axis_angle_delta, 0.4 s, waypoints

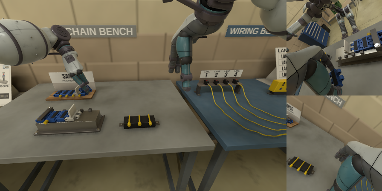R 639 -124 1113, 0 0 -100, 100 0 0, 119, tips 21 -14 152, 30 130 154, 6 130 155. L 849 278 977, 17 -21 -96, 82 57 2, 33, tips 22 -21 153, 22 -94 154, 9 -54 81. Base. Camera 270 -2 1250, 87 -2 -49, -3 -100 0

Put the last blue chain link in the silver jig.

right position: 0.0 0.0 0.0; rotation: -0.96 0.05 -0.28 0.1; thumb: 0.0 0.0 0.0
left position: -2.3 -1.0 0.9; rotation: -0.04 -0.01 1.00 24.3; gripper: 1.8; thumb: 0.1 -1.4 -0.2; index: 0.2 1.3 -0.2; middle: 0.0 -0.1 -0.3
base: 0.0 0.0 0.0
